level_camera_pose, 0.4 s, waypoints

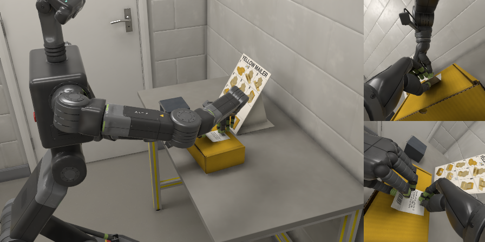R 133 899 1423, -3 100 -1, -18 0 98, 0, tips 15 45 123, 23 51 125, 4 50 125, -12 51 122, -28 53 109. L 67 884 1391, 69 67 29, -61 75 -27, 16, tips 15 -31 124, 21 -62 125, 4 -62 125, -12 -63 121, -27 -65 109. Base. Camera 1802, -1 51 86, 100 3 0
R533725606497600499482500598000t500500500i500500500m500500500r500500500l500500500 L517721598569567529439575473016t500500500i500500500m500500500r500500500l500500500 B500500500

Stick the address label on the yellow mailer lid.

R533726606499600500473500596000t502516493i497489495m499497498 Lt500500501m500501500
